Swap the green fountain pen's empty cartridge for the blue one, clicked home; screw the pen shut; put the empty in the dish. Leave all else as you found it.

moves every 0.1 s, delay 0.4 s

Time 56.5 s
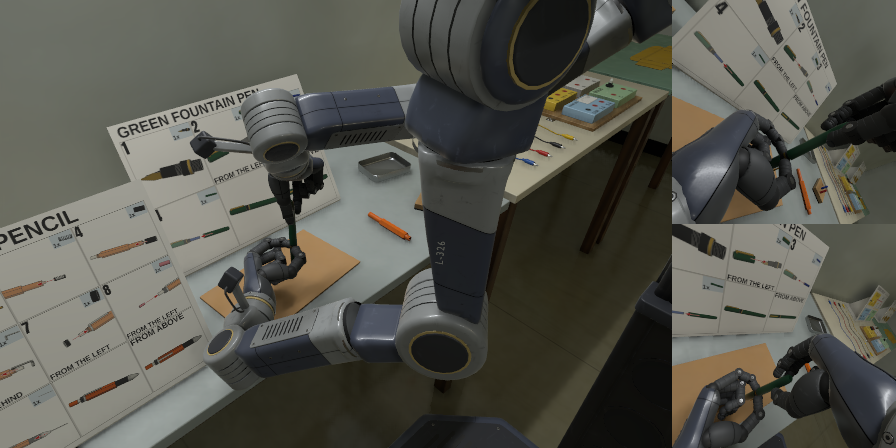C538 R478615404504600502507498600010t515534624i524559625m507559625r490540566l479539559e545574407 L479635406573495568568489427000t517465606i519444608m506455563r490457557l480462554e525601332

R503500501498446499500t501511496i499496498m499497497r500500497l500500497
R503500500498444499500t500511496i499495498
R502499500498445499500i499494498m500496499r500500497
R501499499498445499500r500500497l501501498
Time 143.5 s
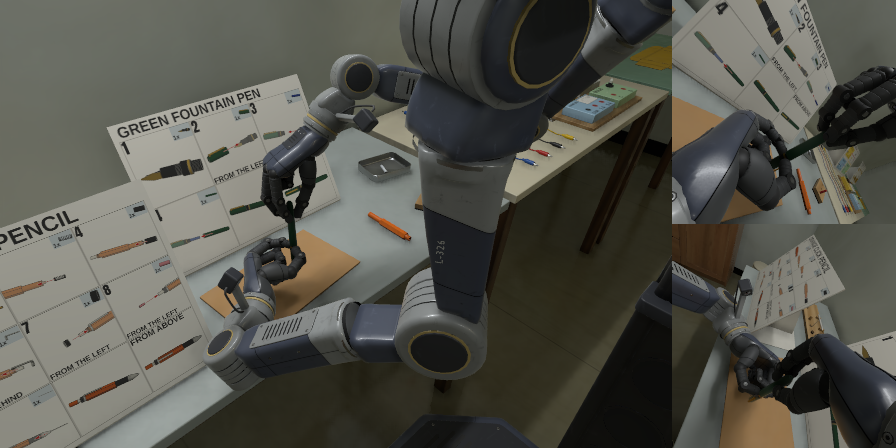C538 R478616405498599486402495479003t515537624i524555625m506557625r490540561l479540555e577589435 L479635405573494568568489427000t518465606i519445608m506455563r490457557l480462554e525601332

R500500500500555492500
R500500500500555492500t503512496r499501499l500501499
R501500499500555492500
R502500499500555492500
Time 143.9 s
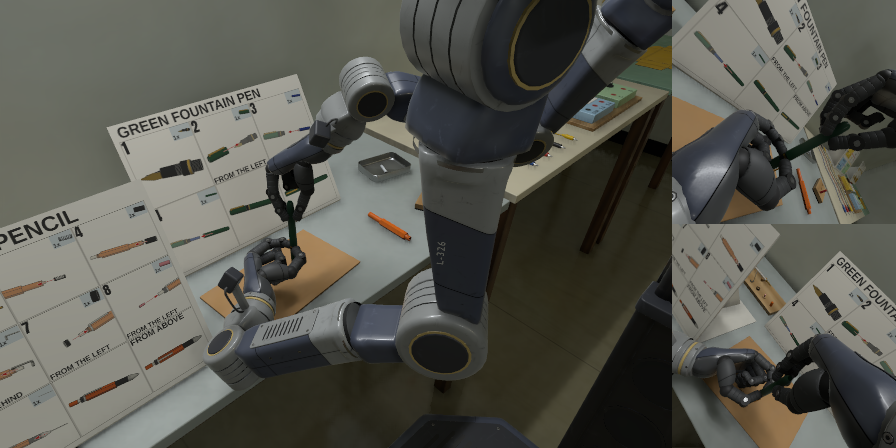C538 R478616405498599486411505545003t515537624i524554625m506557625r491540558l479540553e574591428 L479635405573495568568489427000t518465606i519445608m506455563r490457557l480462554e525601332

R502499498500547493500r500502499l500501499
R503499498500526496500
hold
hold
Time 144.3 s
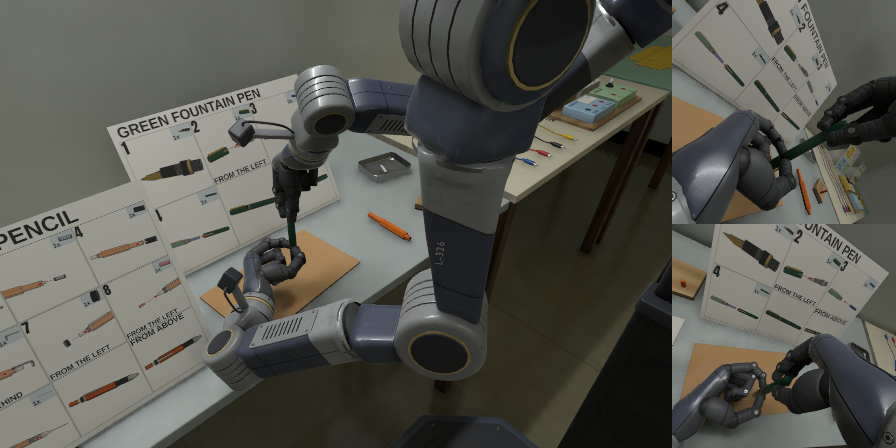C538 R477616405497599486474513596003t515537624i524554625m506556625r490541557l478541552e558585418 L479635405573495568568489427000t518465606i519445608m506455563r490457557l480462554e525601332

hold
hold
hold
R501500499
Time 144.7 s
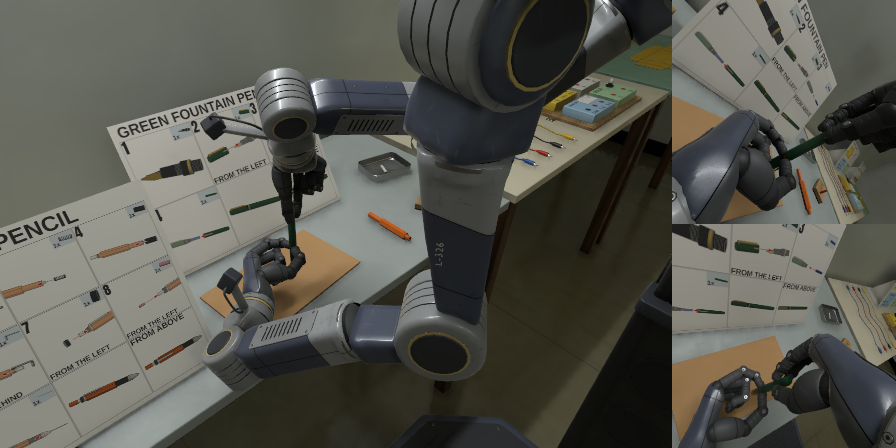C538 R478616405498599487507513599003t516537624i524554625m506556625r490543556l478542551e549578411 L479635405573495568568489427000t518465606i519445608m506455563r490457557l480462554e525601332

hold
hold
Rt501507498i499497499m500497499
R501501499500495500500t500501500i500499500m500499500
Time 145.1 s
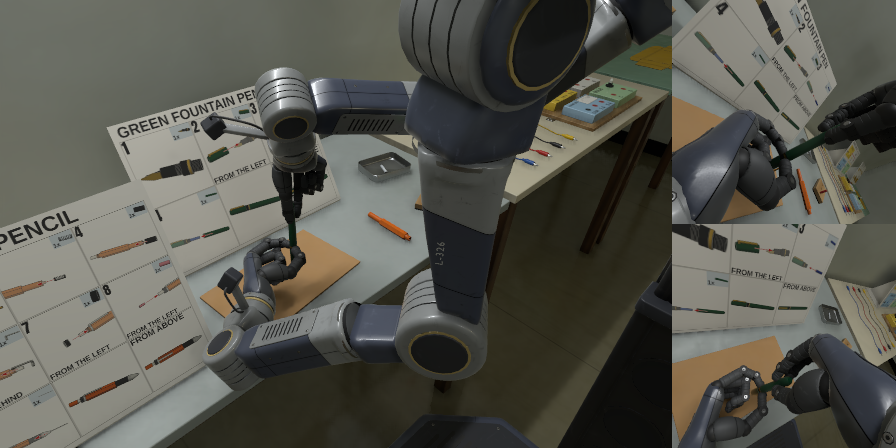C538 R478616405498599487507513599003t516537624i524554625m506556625r490543556l478542551e549578411 L479635405573495568568489427000t518465606i519445608m506455563r490457557l480462554e525601332

R501501499500476503500t500499500i500501500m500501500
R502501500500456506500t500498500i500502500m500503500
R503501501501447507500t500497500i500504500m500505500e539525530
R503500500501445508500
R502499500501445508500i500503500m500502500
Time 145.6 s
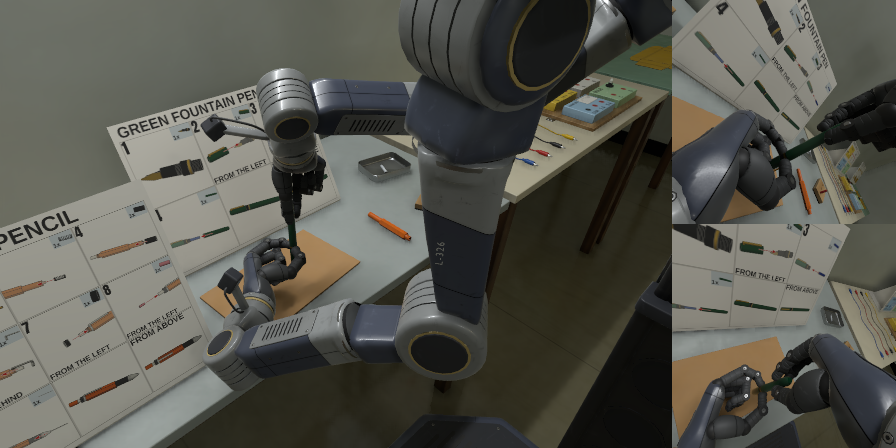C538 R477616405498599487499513599005t516536625i525555626m506557625r490543556l478542551e549579411 L479635405573495568568489427000t518465606i519445608m506455563r490457557l480462554e525601332

R502499500501445508500r500499502l500499501
R501499500501446508500t499500500i499502500r500498506l501498505
R501499500500447508500r500498505l500498504e518500520
R501499500500448508500r500497505l501498506
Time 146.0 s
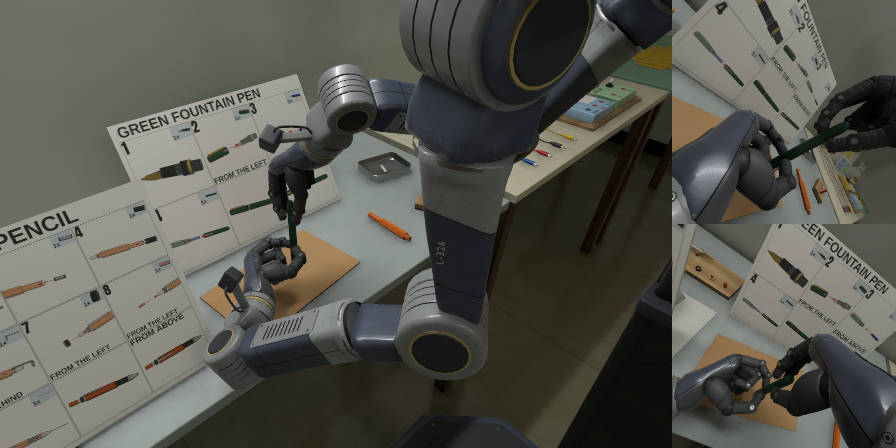C538 R478617405499599487428508569012t516533625i525559626m506561625r490543556l478542551e564588422 L479635406573495568568489427000t518465606i519445608m506455563r490457557l480462554e525601332

R500499502500449507500r500498503
R500499501501449507500r500499503l501500504
R501499501500448507500l500500502
R502499501500447507500r500500502
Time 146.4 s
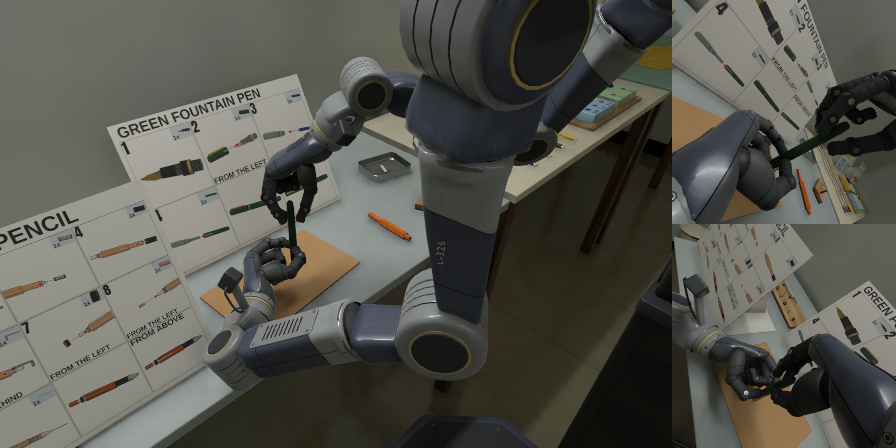C538 R478617404499599487401497486013t515533625i524561626m506561625r490540561l478539555e577591432 L479635405573495568568489427000t518465606i519445608m506455563r490457557l480462554e525601332

R501498500500446507500r500501501
R500498500500446507500r500501501
R500498500500448507500r500501501
R500497499500459506500
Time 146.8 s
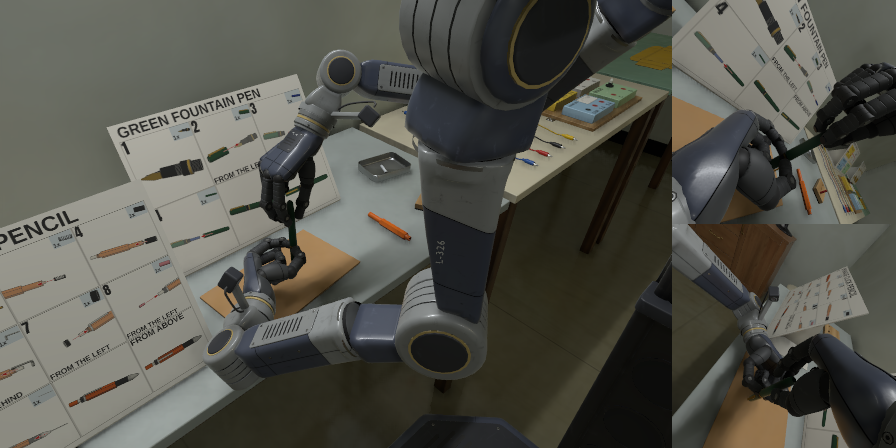C538 R478617405499599488432490427013t515533625i524561626m506561625r490539564l479539559e571585439 L479635406573495568568489427000t518465606i519445608m506455563r490457557l480462554e525601332

R501497499500479503500
hold
Rt500500499
hold
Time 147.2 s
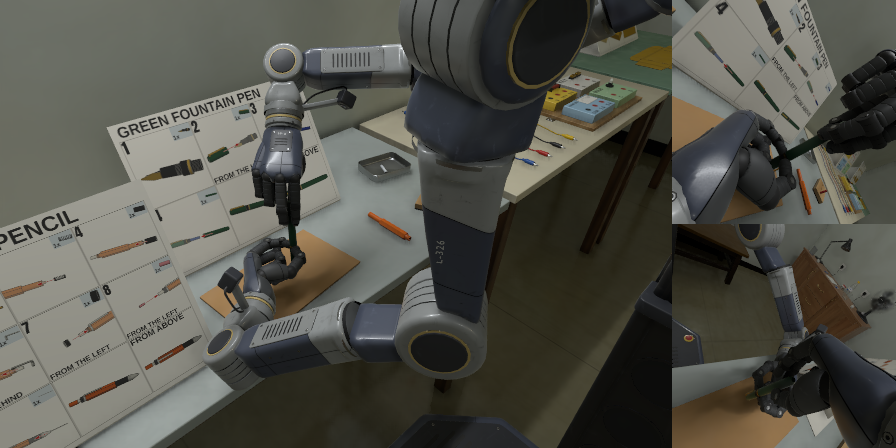C538 R477617405498599487503487401013t515533625i524561626m506561625r490540566l478539559e552569439 L479635406573495568568489427000t518465606i519445608m506455563r490457557l480462554e525601332

hold
R501499499t500504500i500496500m500497500
R501498499500501500500i500494500m500495500
R501497500t500504500
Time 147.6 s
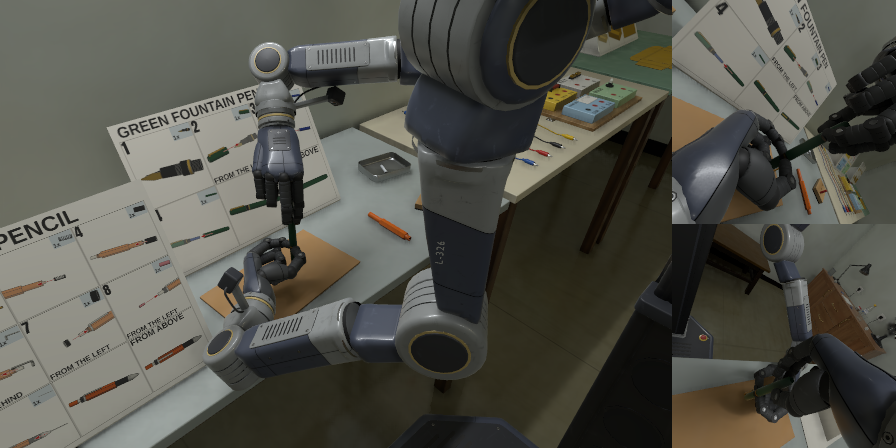C538 R478616405498599487514487402014t515533624i524561626m506561625r490540566l478539559e546564436 L479635406573495568568489427000t518465606i519445608m506455563r490457557l480462554e525601332

R502498500500505500500t500499500i500494500m500495500
R502499500500522498500i500497500m500495500
R502500500499540495500i500499500m500495500
R503499501499550494500t501504499i500497499m500500499e547537512
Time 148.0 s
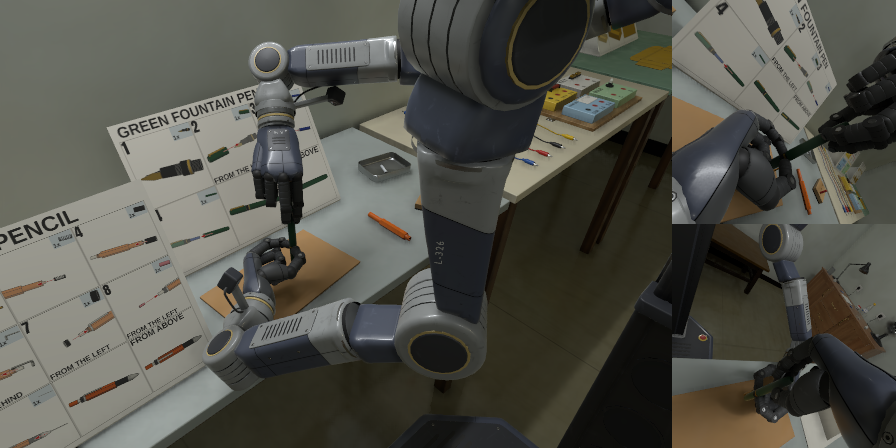C538 R477616405499599487513487402008t515534625i524557626m506558625r490540566l478539559e546564436 L479635405573495568568489427000t518465606i519445608m506455563r490457557l480462554e525601332

R503499500499553493500t501509498i499496499m500499499r500500499
R502498498498554493500t502513497i499493498m500498498r500500497l501500497
R501498498498553494500t502513496i498493497m500495497
R501499498499552494500i498493497m500493497r500500497
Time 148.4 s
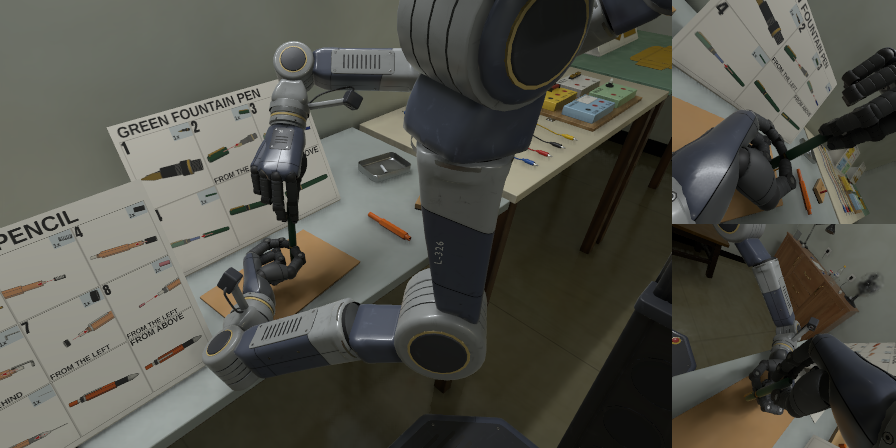C538 R477616405498599488463488408007t514532625i524554626m506554626r490540566l478539559e561577441 L479635406573495568568489427000t518465606i519445608m506455563r490457557l480462554e525601332

R501499498499551493500r500500497l501501497
R501499499499550493500e502513475
R501499499500551493500t503512497r500500497
R501499499500553492500m499493497r500500497l500500498
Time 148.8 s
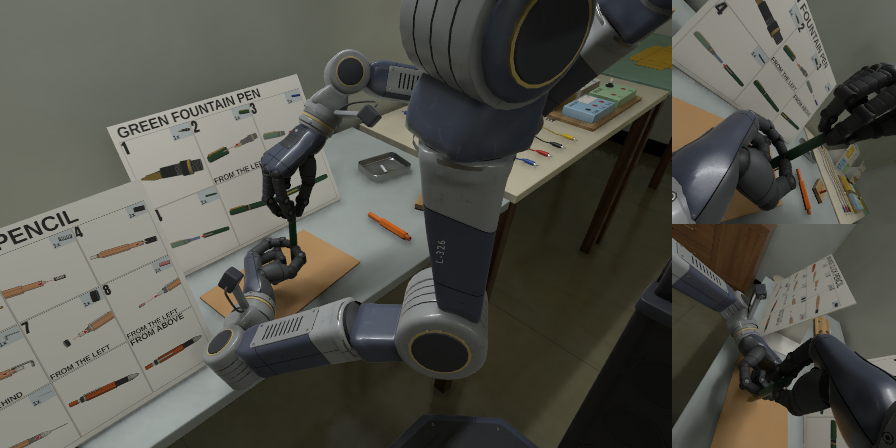C538 R478616405498599487407493463003t514535624i524553626m507555625r490540563l479539557e576588436 L479634405573495568568489427000t518465606i519445608m506455563r490457557l480462554e525601332

R501499499500554492500
R500499498500555492500
R500499498500555492500t504512496r499501498l500501499
R501498499500555492500
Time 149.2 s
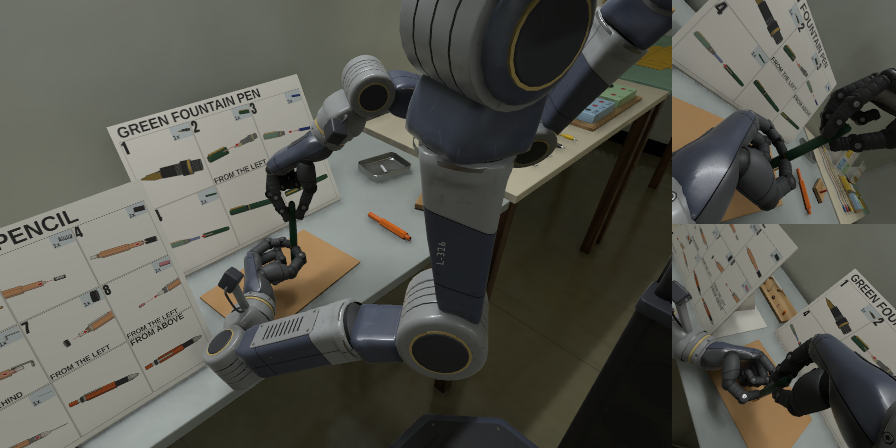C538 R478616405498599486408504538004t514535624i524553626m507555626r490540559l479540554e573592426 L479634405573495568568489427000t518465606i519445608m506455563r490457557l480462554e525601332

R501498498499555492500
R502498497499545493500r500501499l500501499
R502498497500523495500
hold
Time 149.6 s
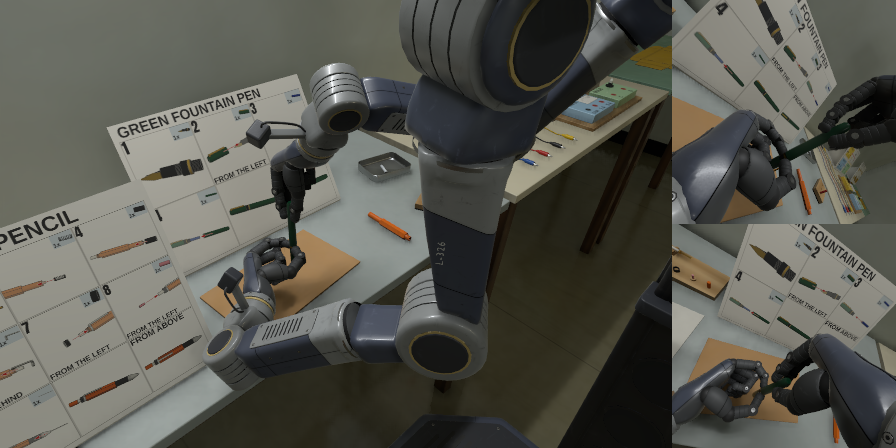C538 R477616405497599486466512593004t515535625i524553626m506555626r490541557l479541552e558585417 L479635405573495568568489427000t518465606i519445608m506455563r490457557l480462554e525601332

Rt502509497i499495498m500495497r500502499
R502498499500500500500
hold
hold
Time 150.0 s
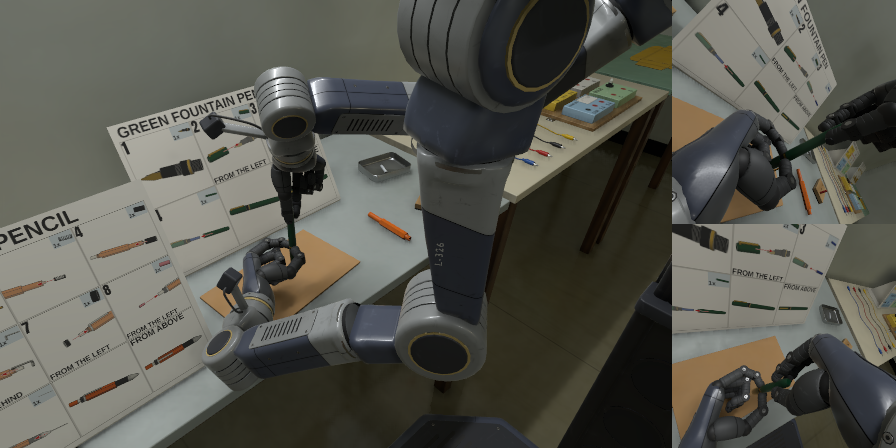C538 R477616405498599487507513599004t515535625i524553626m506555626r490541557l478541551e549579410 L479635405573495568568489427000t518465606i519445608m506455563r490457557l480462554e525601332

R501499500t500505499i499497499m499497499
R501499501500495501500t500501500i500499500m500499500
R501499501500476503500t500499500i500501500m500501500
R502500501500456506500t500497500i500503500m500503500
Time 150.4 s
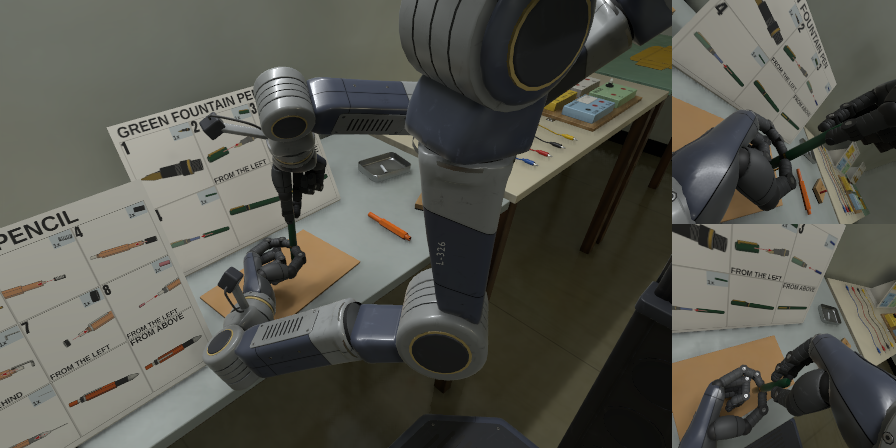C538 R478616405498599487507513599004t516535624i525553626m507555625r490543556l478542551e549578410 L479635405573495568568489427000t518465606i519445608m506455563r490457557l480462554e525601332

R503500500501447507500t500496500i500504500m500505500e539525529
R503500500501445508500i500503500
R502500499501445508500t500499500
R502500499501445507500t500502500i499504500m500502500r500499502l501498502
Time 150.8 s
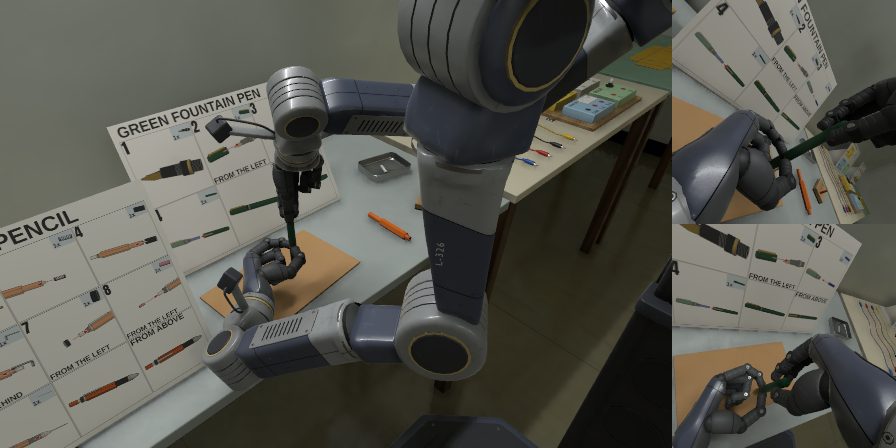C538 R477616405499599487482513598007t516533625i525555626m506555625r490543556l478542551e552581412 L479635405573495568568489427000t518465606i519445608m506455563r490457557l480462554e525601332

R502499499501446507500r500498506l501498505
R501500500500448508500r500498504e518501520
R501500501500449507500l500499504
R501500502500449507500r500500502
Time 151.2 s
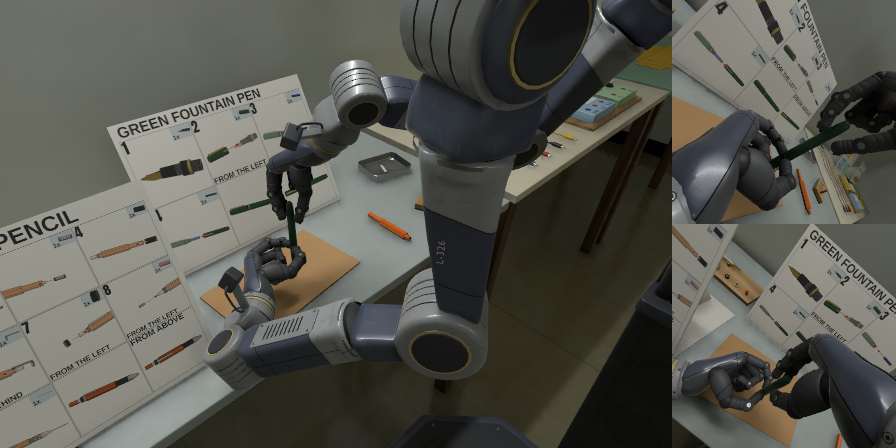C538 R478616405499599487410505544014t516531625i525558626m506560626r490543556l478541551e572592425 L479635406573495568568489427000t518465606i519445608m506455563r490457557l480462554e525601332

R501500501500449507500l500500502
R501500501500449507500r500500502
R501499501500447507500r500500502l500500502
R500499501501445507500i500499500r500500502
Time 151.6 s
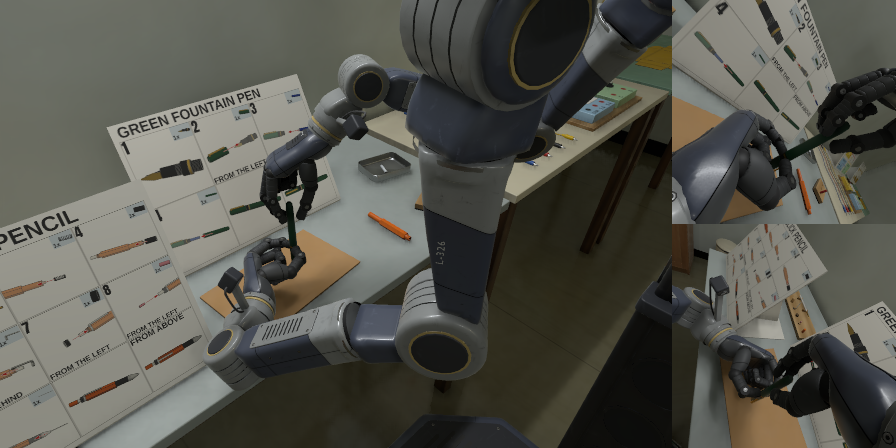C538 R478616404498599487405494468014t516532625i524561626m506561625r490541561l479539557e576590433 L479635406573495568568489427000t518465606i519445608m506455563r490457557l480462554e525601332

R500499500501446507500r500500502
R500498500500448506500r500500502
R501498499500459505500
R501497499500479503500r500499501
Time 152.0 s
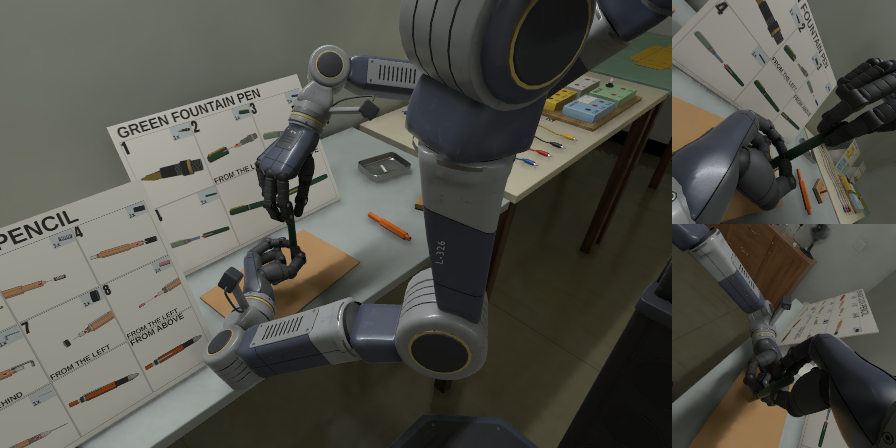C538 R478616405498599488448488415014t516532625i524561626m506561625r490541563l478539558e567582439 L479635406573495568568489427000t518465606i519445608m506455563r490457557l480462554e525601332

hold
hold
hold
hold
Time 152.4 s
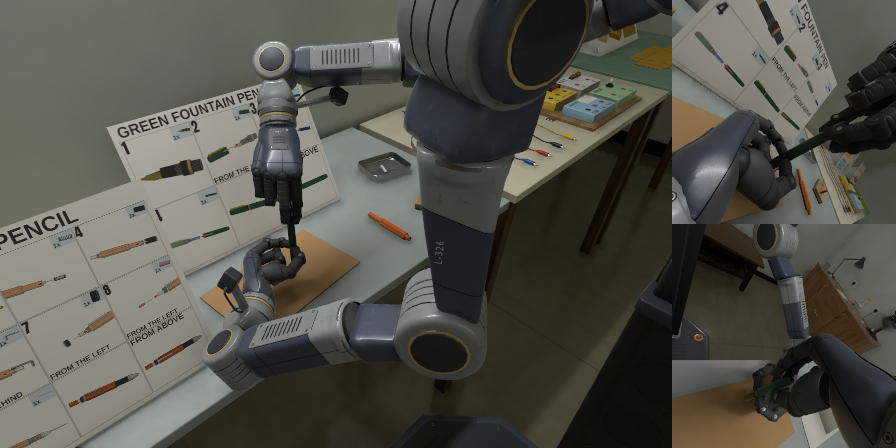C538 R477616404498599487514487402013t516532625i524561626m506561625r490541566l478539559e547565436 L479635405573495568568489427000t518465606i519445608m506455563r490457557l480462554e525601332

Rt499505500i500495500m500496500
R501499499500501500500t499507500i500493500m500495500
Ri500493500m500494500
R502499500500505500500t500503499i500494499m500499499
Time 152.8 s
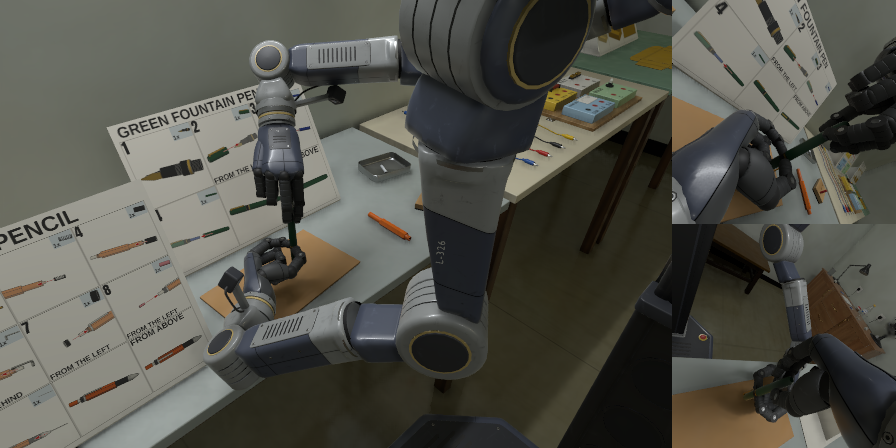C538 R478616405498599487514487402013t516532625i524561626m506561625r490540566l478539559e546565436 L479635406573495568568489427000t518465606i519445608m506455563r490457557l480462554e525601332

R502500501500523497500t501507497i499497498m500497498
R502501501499542494500t501512496i498496498m499495497r500500498l501501498
R503500500499551493500t502513495m499494497r500500497
R503499499499554494500i499495498m499493497l501501497e547535502
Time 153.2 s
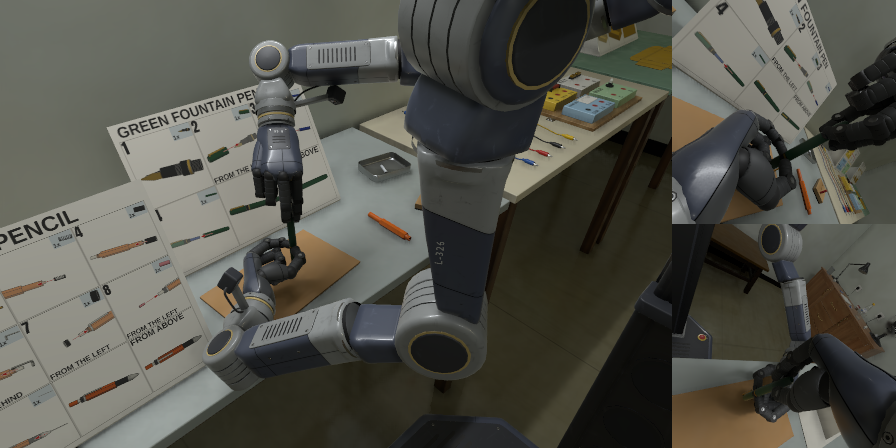C538 R477616405498599487513487402006t515536626i524555626m507558626r490540566l478539559e547565436 L479635405573495568568489427000t518465606i519445608m506455563r490457557l480462554e525601332

R502499498499554494500t502511496r500500497
R501499498498553493500r500500497l500500498
R501499498498552493500l500500498
R501499499499551494500i498495498r500500497l500500498
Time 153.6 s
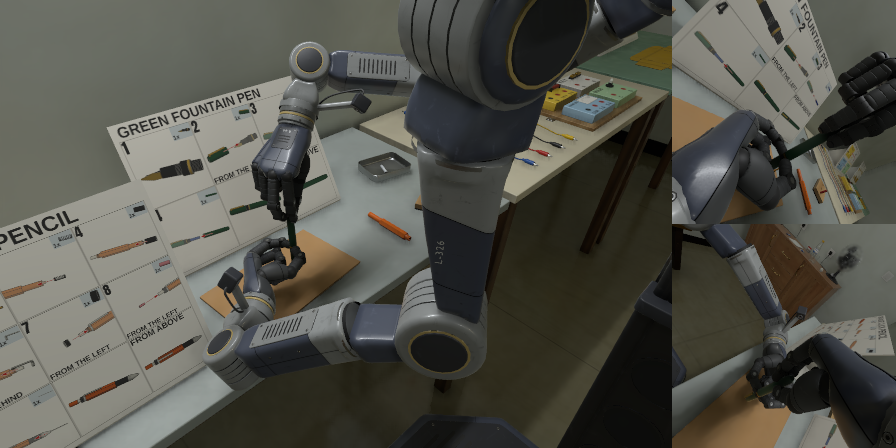C538 R478616405499599488452489413003t515538624i524555626m506558625r490540564l479540557e561578440 L479635406573495568568489427000t518465606i519445608m506455563r490457557l480462554e525601332

R501499499499550494500e503514471
R501500499499551493500r500501497l500501498
R501500498500553492500
R501500499500554492500
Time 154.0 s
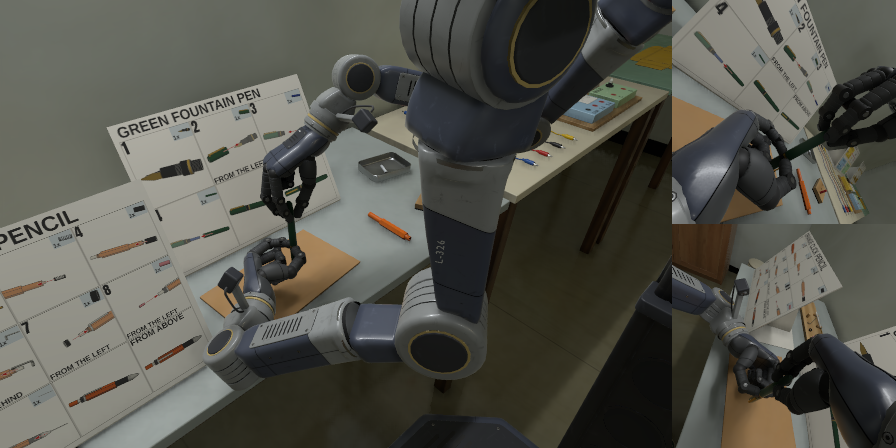C538 R478616405498599486404495474002t515538624i524554625m506557625r490540561l479540555e576589435 L479635405573495568568489427000t518465606i519445608m506455563r490457557l480462554e525601332

R500500500500555492500r499501499l500501498
R500499499499556491500
R501499498499556491500
R501499498499555492500r500501499
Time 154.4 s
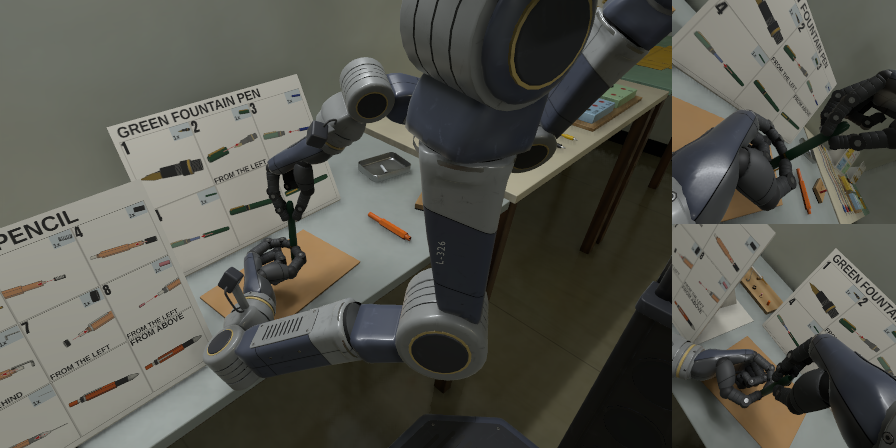C538 R478616405497599486413505549003t515538624i524554625m506557625r490541558l479541552e574592424 L479635405573495568568489427000t518465606i519445608m506455563r490457557l480462554e525601332

R502498497500542493500
R503498497500521496500
hold
Rt501508498i499497499m500495498r500501500
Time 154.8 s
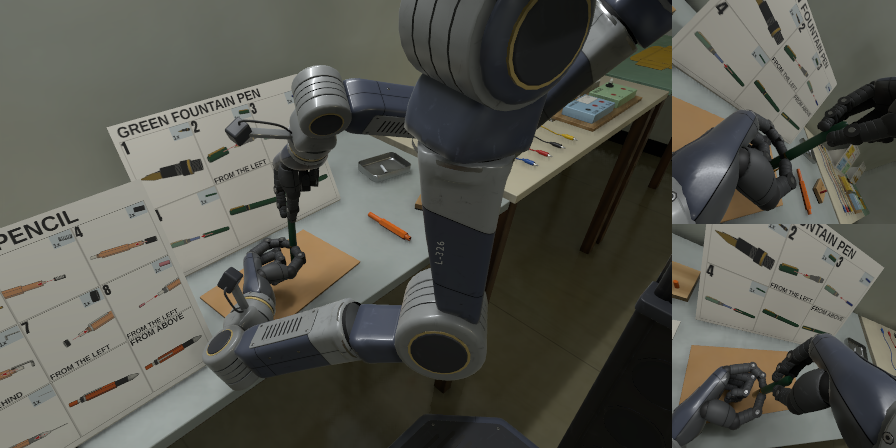C538 R477616405497599486478513597003t515538624i524554625m506557625r490541557l478542551e557585415 L479635405573495568568489427000t518465606i519445608m506455563r490457557l480462554e525601332

hold
hold
Rt501506498i499498499m500496498
Rt500502499i500499499m500499499
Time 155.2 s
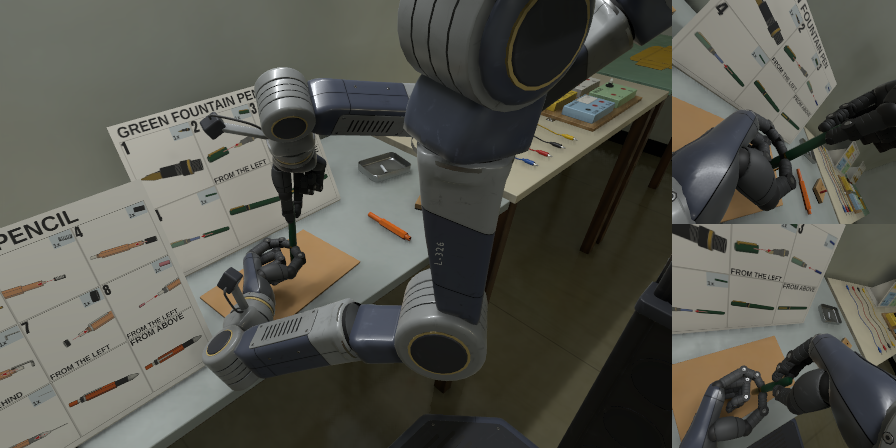C538 R478616405497599487507513599003t514537624i524554625m506557625r490542556l478542551e549579409 L479635405573495568568489427000t518465606i519445608m506455563r490457557l480462554e525601332

Rt500499500i500501500m500501500
Rt500498500i500502500m500502500
Rt500497500i500503500m500503500
Rt500495500i500504500m500504500
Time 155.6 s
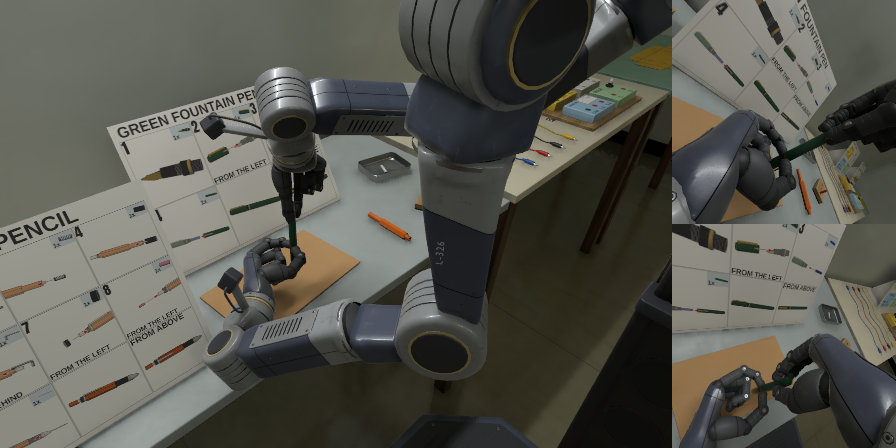C538 R478616405498599487507513599004t514537624i524555625m506558625r490543556l478542551e549579409 L479635405573495568568489427000t518465606i519445608m506455563r490457557l480462554e525601332

Rt500492500i500511500m500509500r500498503l500498504
Rt501493500i500511500m501509500r500499503l500499503
Rm501503500r500498507l501498506
Ri500502500l500499503
R502497501500498500500i500498500r500500504l500500503
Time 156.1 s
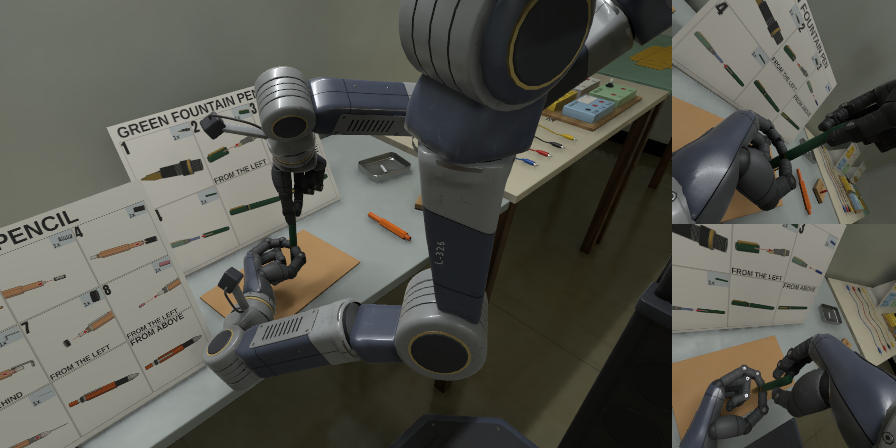C538 R478616405498599487507513599015t514532624i524561625m506563625r490542557l478541551e549579409 L479635405573495568568489427000t518465606i519445608m506455563r490457557l480462554e525601332

R502485502502488500500r500500502l500500502
R502474503505476500500r500500502
R502478503504462502500e514510524
R502488502501451504500r500500502l501500501e526517530
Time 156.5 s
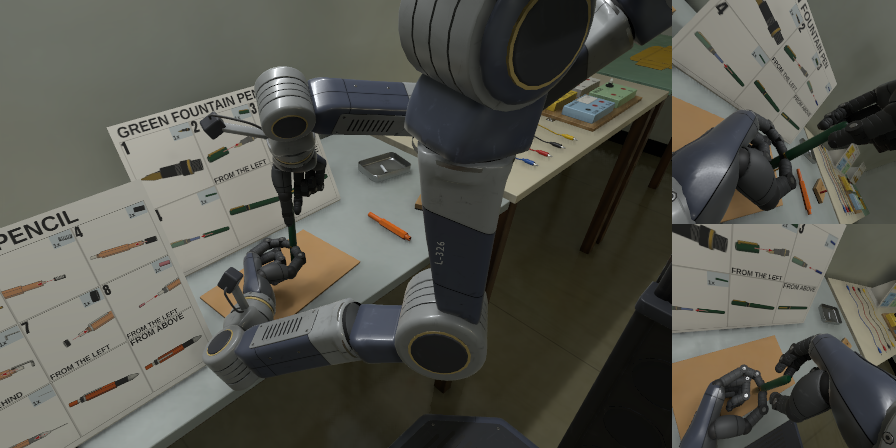C538 R478616405498599487507513599025t515527624i524568625m507567625r490540563l478539556e549579409 L479635405573495568568489427000t518465606i519445608m506455563r490457557l480462554e525601332

R503495501500446504500e533520529
R503496500500444505500l500500501e534517525
R502497499500444505500e531513522
R501497499500447505500
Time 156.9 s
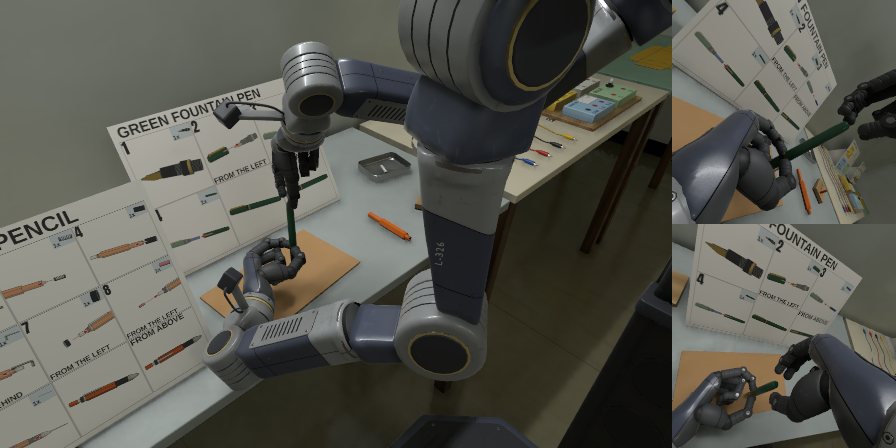C538 R478607406501600491454508588024t515527624i524566625m507567625r490541565l478540558e556583418 L479635405573495568568489427000t518465606i519445608m506455563r490457557l480462554e525601332

R501498500500456504500
R501498501499468503500
R501499501499483501500
hold
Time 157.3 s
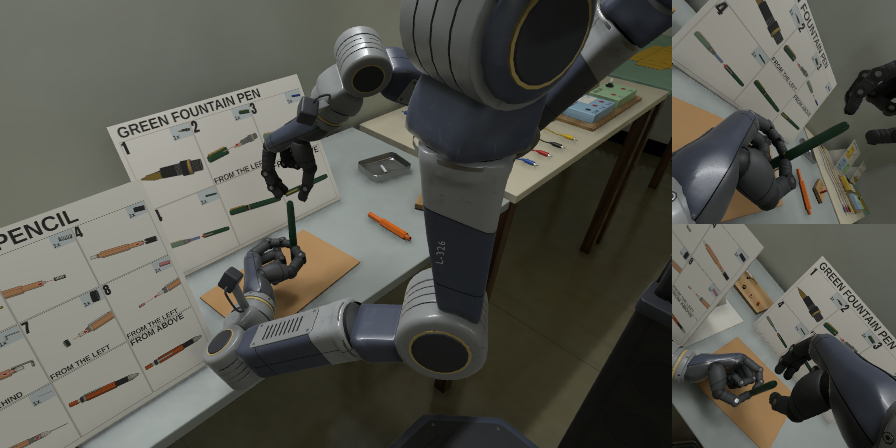C538 R478606406501600492406504535024t515527624i524566625m507567625r490541566l478539559e567588426 L479635406573495568568489427000t518465606i519445608m506455563r490457557l480462554e525601332

hold
hold
Rt500496501i499506501m499496498
Rt500484502i498519502m499484486
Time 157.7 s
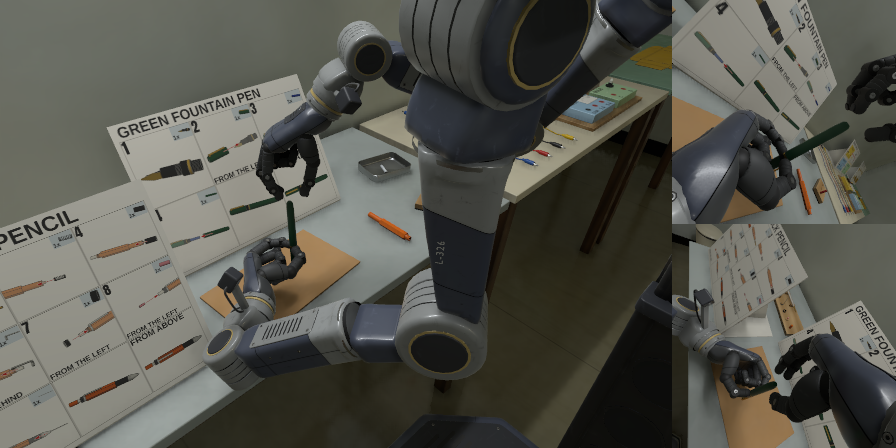C538 R478606406501600492400501496024t515527624i524566625m507567625r490541566l478539559e571589431 L479635406573495568568489427000t518465606i519445608m506455563r490457557l480462554e525601332

Rt500471501i494531501m499479469
Rt500469499i495529499m500481460
Rt500475497i494521496m501493466
Ri496510497m501498482
Rm500499493
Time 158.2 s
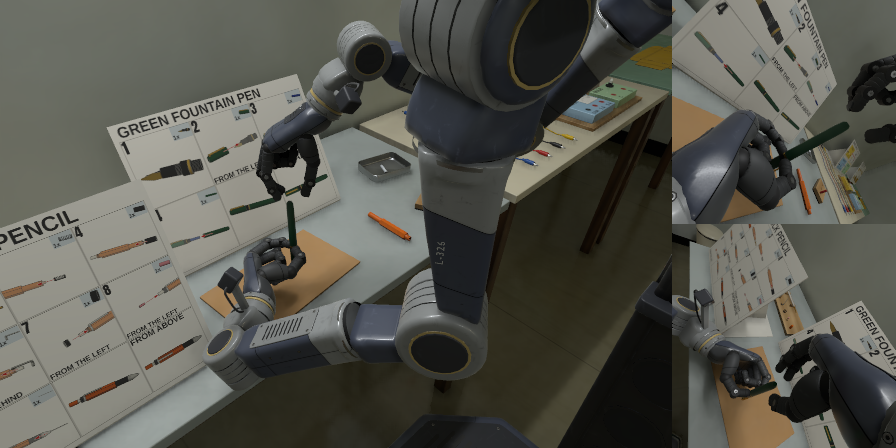C538 R478606406501600492400501496034t515518626i523578627m506556617r490541566l478539559e571589431 L479635406573495568568489427000t518465606i519445608m506455563r490457557l480462554e525601332

Rm500500496
R501500499500498501500t500508501i499496501
R501502499500487502500t500515501i499488502
R501504499500474502500t500515499i500484499
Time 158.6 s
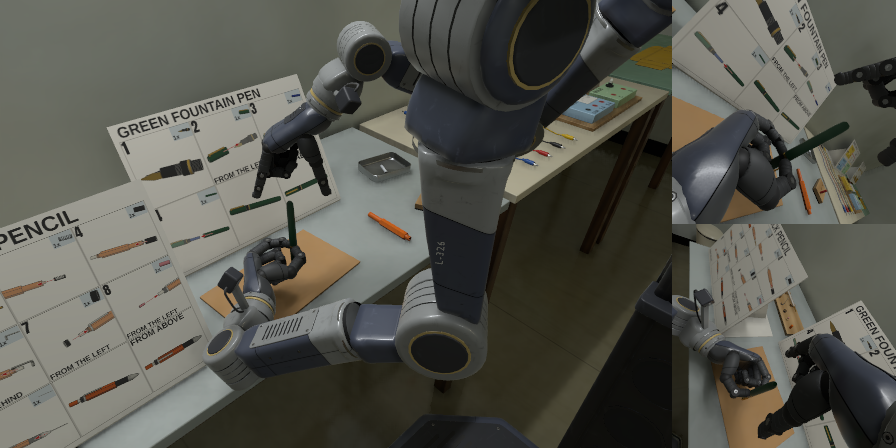C538 R478606406501600492400501497069t515490624i516604624m506543578r490541566l478539559e571589431 L479635406573495568568489427000t518465606i519445608m506455563r490457557l480462554e525601332

R500506499500463503500t500512494i500487496
R499508499500456503500t500512486i500489488
R499508499500453504500t501511484i501488484
R499508499500452504500t501510488i501489487
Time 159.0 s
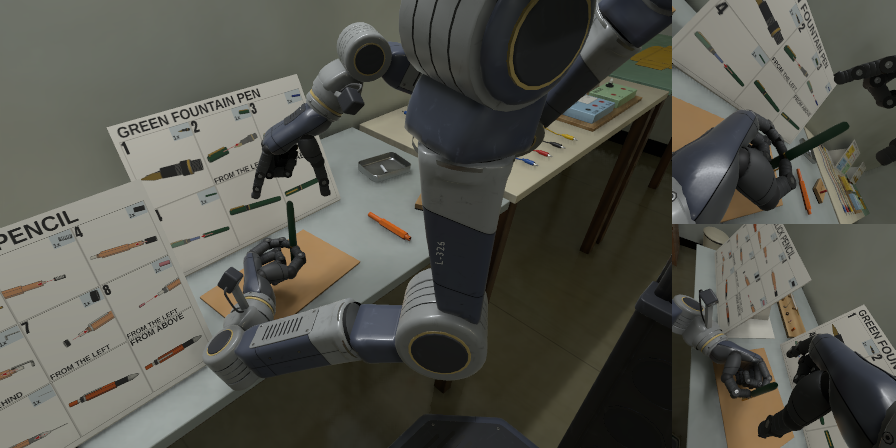C538 R478606406501600492401500488061t515496624i515601625m506543574r490541566l478539559e571589431 L479635405573495568568489427000t518465606i519445608m506455563r490457557l480462554e525601332

R499509499499452504500t502512494i502490493
R500510499499453504500t501510498i501491499
R501511498499457504500t501509500
R502512498500463503500t499500499i500499499m500500499r500500499
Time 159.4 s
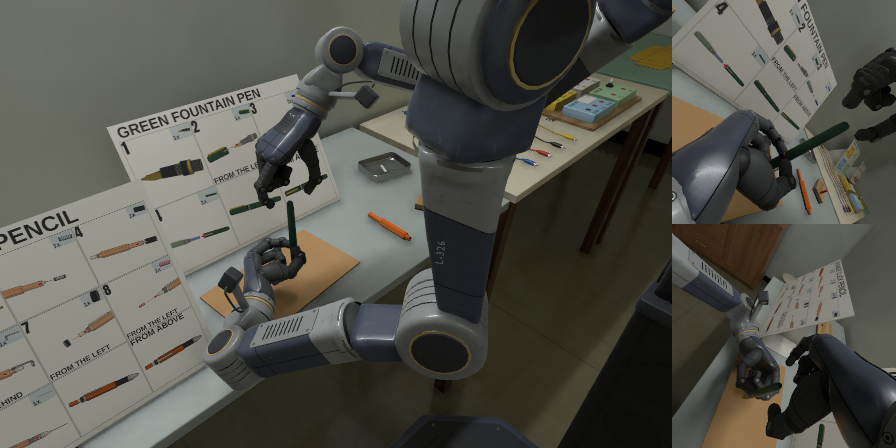C538 R477610405501600494426496433034t516513612i515581614m506543574r490541566l478540559e567583437 L479635406573495568568489427000t518465606i519445608m506455563r490457557l480462554e525601332

R502509498500474502500t499496500i500497500m500501500
R501505499500484502500t501501500i501495500m500500501
R502502500500492501500t501502500i501495500m500500501
Rt501504500
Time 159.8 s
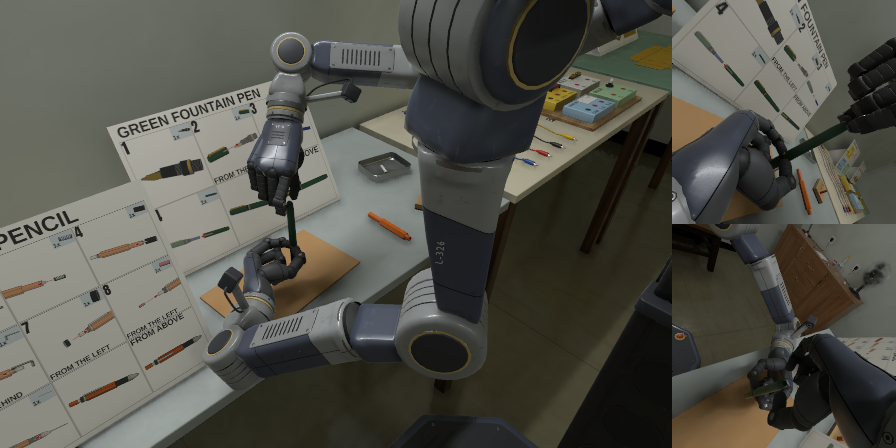C538 R477615404500600493493493400015t517526607i517569608m506543574r490541566l478540559e549568436 L479635406573495568568489427000t518465606i519445608m506455563r490457557l480462554e525601332

Rt500504500i500498500r500500501
R501500500i500499500
hold
Rt500502499i500496499m500500499r500500499
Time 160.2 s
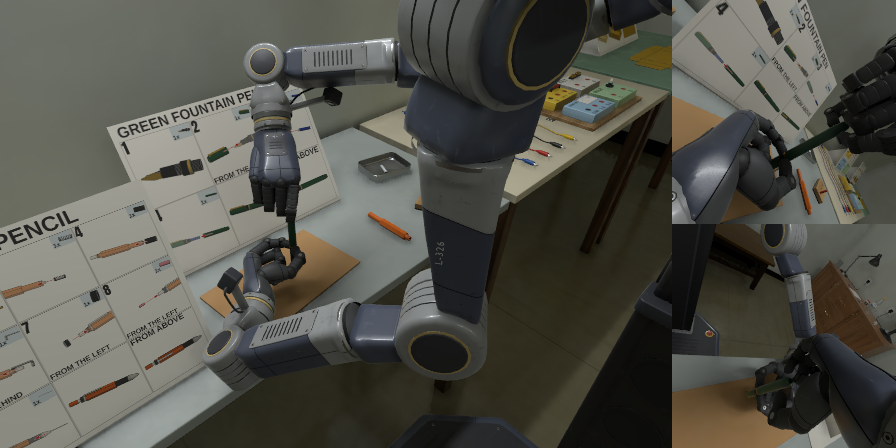C538 R477617404500600493515493401014t517525607i518565608m506543575r490541566l478539559e545565433 L479635405573495568568489427000t518465606i519445608m506455563r490457557l480462554e525601332

R501499500t500503500i500495500r500499500
R501499501500501500500t500503500
R501499501500502500500t500504500i500496500m500500501
Ri500495500m500500501
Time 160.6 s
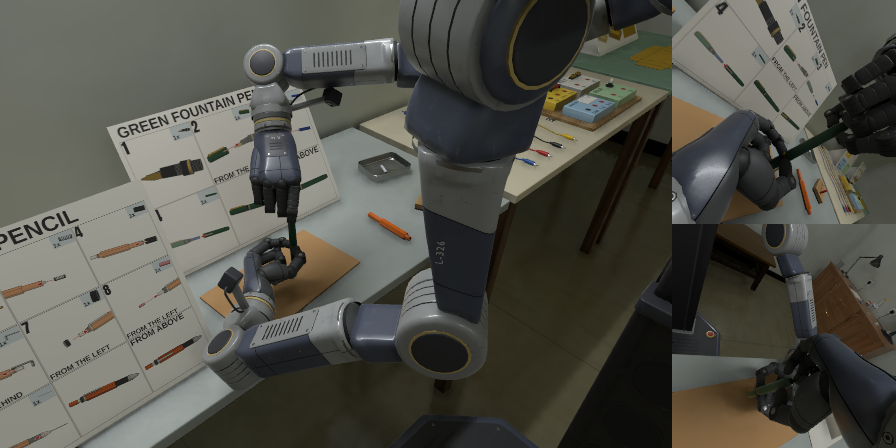C538 R477618404500600493515493401009t517529607i518564608m506543575r490541566l478540559e545564433 L479635406573495568568489427000t518465606i519445608m506455563r490457557l480462554e525601332

Rt500503500r500501500
R502500499500503500500t500501499i500497499
R502500500501513500500t501509495i502492494m500500498r500501498l501500498
R502500500501522499500t502516490i503486489m500500497r500500497
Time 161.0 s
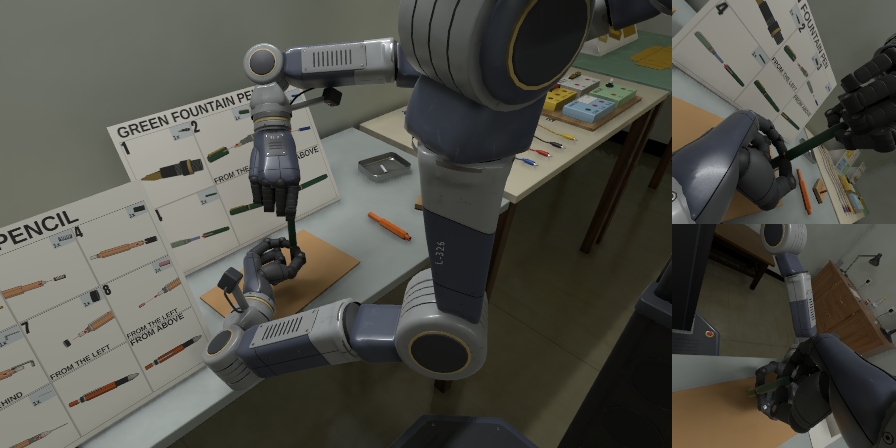C538 R477617404500600493513493401004t517532607i518559608m506543574r490540566l478540559e545565433 L479635405573495568568489427000t518465606i519445608m506455563r490457557l480462554e525601332

R501499501499526498500t503518489i504484489m500500497l501500497
R501499501499528498500t503518490i503483489m500500497r500500497e524519509
R501499501500528498500t503518490i503482489m500500497r500500497l500500498
R501499500500527499500m500500497r500500497l500500498
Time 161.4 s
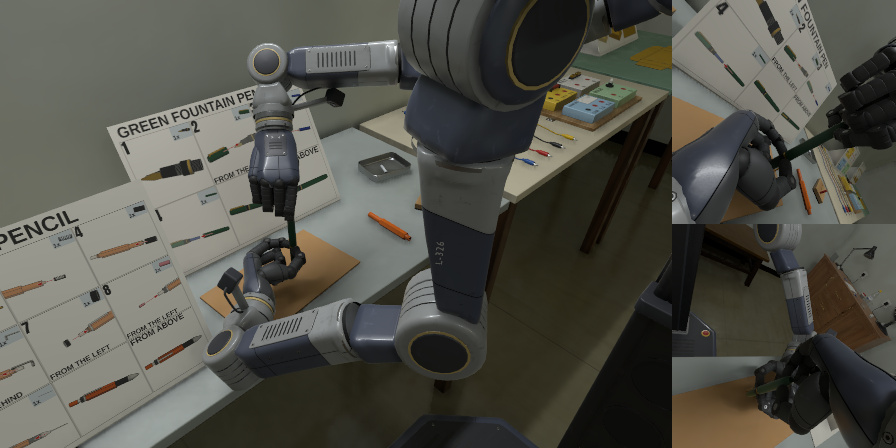C538 R477618404500600493504493400001t517533606i518557608m506543574r490541566l478540559e548567434 L479635405573494568568489427000t518465606i519445608m506455563r490457557l480462554e525601332

R501500500500527499500m500500497r500500497l500501498
R502500500500527498500
R502500501500528498500m500500497r500500497l500501498
R502500501501528498500
